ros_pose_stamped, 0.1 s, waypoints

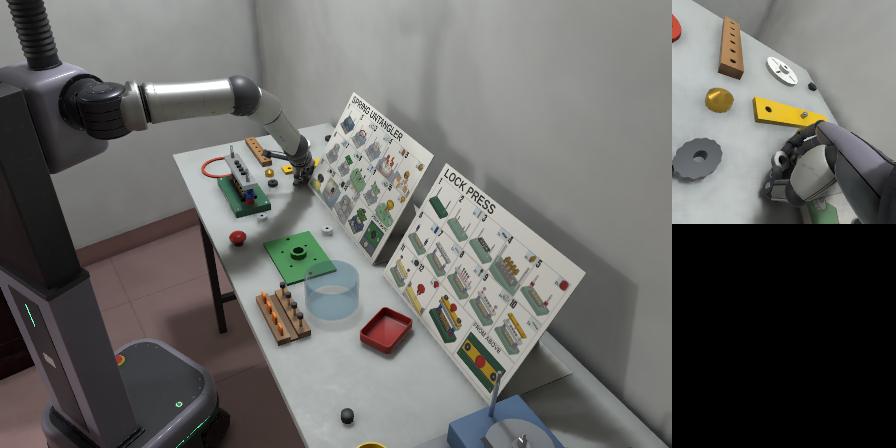R 598 -217 -2, -4 15 -99, 97 26 0, 10, tips 14 22 91, 15 53 92, 5 36 63, -8 34 56. Base. Camera -559 -1214 887, 66 49 -57, 59 -81 -2
pose: {position: {x: 0.5976, y: -0.2174, z: -0.0023}, orientation: {x: -0.607, y: -0.791, z: -0.048, w: 0.062}}
gripper: {position: 0.0101}
thumb: {thumb_x: 0.0144, thumb_y: 0.0220, thumb_z: 0.0907}
index: {index_x: 0.0151, index_y: 0.0530, index_z: 0.0919}
middle: {middle_x: 0.0055, middle_y: 0.0363, middle_z: 0.0627}
ring: {ring_x: -0.0082, ring_y: 0.0339, ring_z: 0.0558}
base: {forward: 0.0000, left: 0.0000, turn_left: 0.000}

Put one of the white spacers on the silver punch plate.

pose: {position: {x: 0.5974, y: -0.2173, z: -0.0021}, orientation: {x: -0.607, y: -0.790, z: -0.049, w: 0.066}}
gripper: {position: 0.0078}
thumb: {thumb_x: 0.0144, thumb_y: 0.0230, thumb_z: 0.0897}
index: {index_x: 0.0154, index_y: 0.0503, index_z: 0.0917}
middle: {middle_x: 0.0055, middle_y: 0.0363, middle_z: 0.0617}
ring: {ring_x: -0.0082, ring_y: 0.0339, ring_z: 0.0548}
base: {forward: 0.0000, left: 0.0001, turn_left: 0.000}
